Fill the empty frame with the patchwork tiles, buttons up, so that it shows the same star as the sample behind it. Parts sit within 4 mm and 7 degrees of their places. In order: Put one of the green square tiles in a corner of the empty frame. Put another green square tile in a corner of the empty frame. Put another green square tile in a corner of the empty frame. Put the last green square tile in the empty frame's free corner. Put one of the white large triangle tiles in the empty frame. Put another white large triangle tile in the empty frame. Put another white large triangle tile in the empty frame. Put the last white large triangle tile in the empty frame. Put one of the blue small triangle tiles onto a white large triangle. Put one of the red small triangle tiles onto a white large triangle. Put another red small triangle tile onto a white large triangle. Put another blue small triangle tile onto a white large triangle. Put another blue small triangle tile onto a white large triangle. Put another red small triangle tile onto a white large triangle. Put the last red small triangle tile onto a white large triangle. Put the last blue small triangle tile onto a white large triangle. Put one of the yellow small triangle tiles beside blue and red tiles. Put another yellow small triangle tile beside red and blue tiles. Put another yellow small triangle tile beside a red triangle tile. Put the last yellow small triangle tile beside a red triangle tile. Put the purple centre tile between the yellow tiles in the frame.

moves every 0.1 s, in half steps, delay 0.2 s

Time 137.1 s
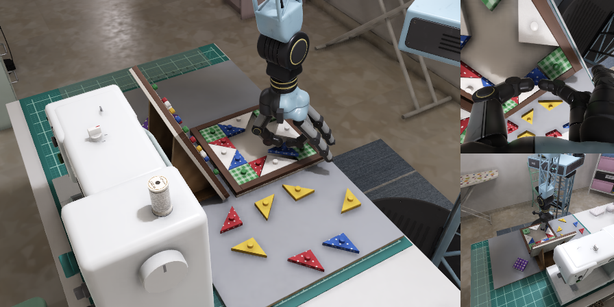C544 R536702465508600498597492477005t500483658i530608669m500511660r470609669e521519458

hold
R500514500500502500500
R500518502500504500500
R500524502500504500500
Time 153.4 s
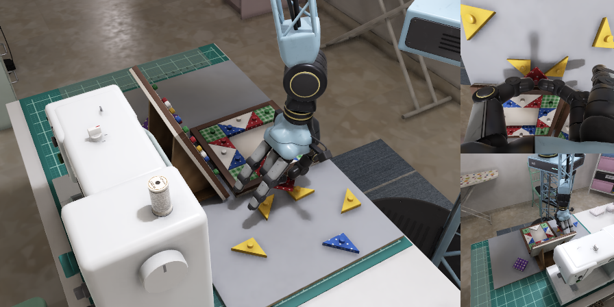C544 R536698439493600496410492456005t500483658i530609670m500511660r470608670e522517455

R519506625500562500500e497500597
R509504617500558498500i500499500
R499506597502552498500
R492510577502542500500
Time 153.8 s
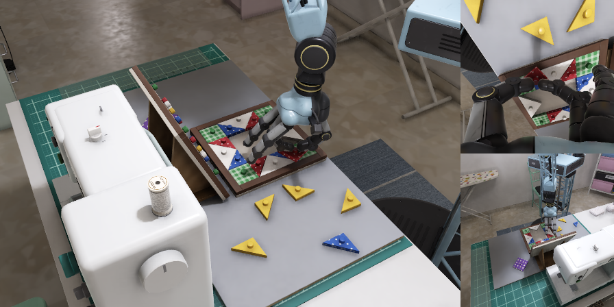C544 R541698463492600499400492497005t500483658i530608669m500511660r470607670e522517476

R488518556502532500500
R490526539500522500500
R491530524500514500500
R495528513
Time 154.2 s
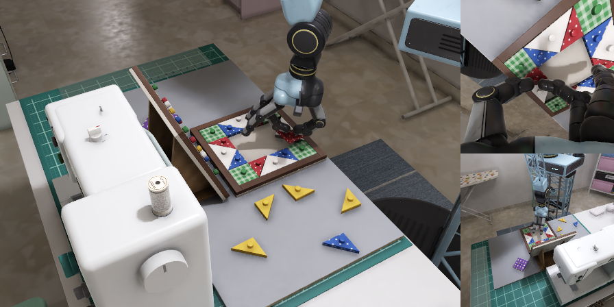C544 R539699476493600502403492522005t500483658i530607669m500511660r470607670e523518489

R497522505
R500516502
hold
R500510500500502500500
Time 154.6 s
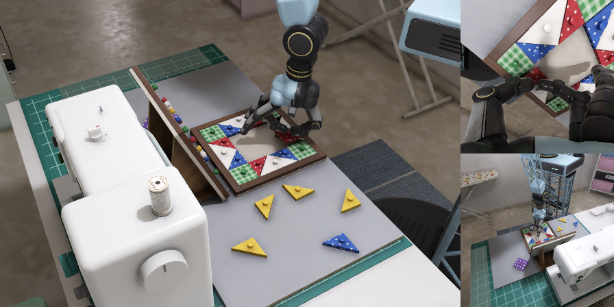C544 R538702478493600502403492524005t500483658i530607669m500511660r470607670e522521491

hold
hold
R500514500500502500500
R500518500500506500500
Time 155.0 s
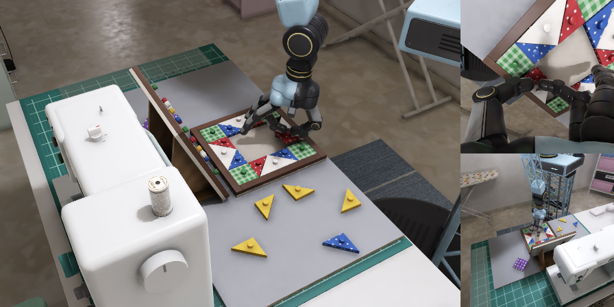C544 R538702478493600502403492525005t500483658i530607669m500511660r470607670e522521491

R500524500
R500526500
R504526499
R506524501
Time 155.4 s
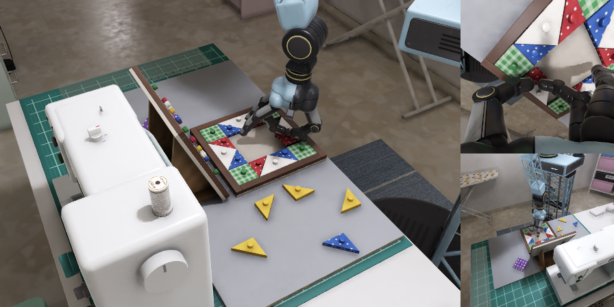C544 R538704478493600502404492527005t500483658i530607669m500511660r470607670e521524492

R506520501
R504518501
hold
hold
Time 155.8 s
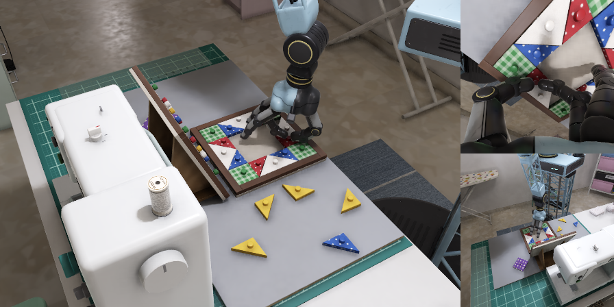C544 R539706478493600502404492527005t500483658i530607669m500511660r470607670e520527492

hold
Rt500501499m500498499
R502508500t500500501m500499500
R502506500t500499500m500501500
R502504502
R500496502t500498500m500502500
R502490498t500498500m500502500
